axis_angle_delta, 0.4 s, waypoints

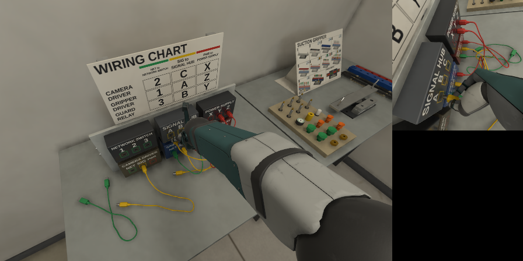R 183 612 163, -39 73 -57, 71 -15 -68, 1, tips 16 35 124, 16 59 125, 7 45 63. Base. Head 53 49. Camera -12 235 698, 40 52 -75, 79 -61 0

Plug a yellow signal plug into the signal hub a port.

position: -0.1 0.4 0.1; rotation: 0.99 0.05 -0.13 1.6; gripper: 0.0; thumb: 0.6 3.6 -1.9; index: 0.7 -3.4 -2.0; middle: 0.0 0.0 0.0
base: 0.0 0.0 0.0
